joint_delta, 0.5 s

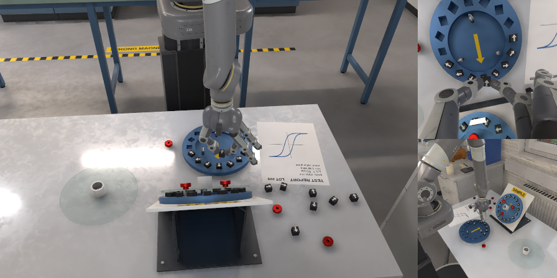R joints 2 45 3 130 0 7 -71, 427 19 826, -2 5 -100, 38 92 3, 12, tips 0 -20 175, 30 107 171, 0 15 178, -30 100 175. Torso joints 859. Base. Camera 1176 -184 1600, -71 15 -69, 20 98 1

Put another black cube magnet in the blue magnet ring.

R611493495593416414419488t500508497i500501499m500487495r500500500 B500500500
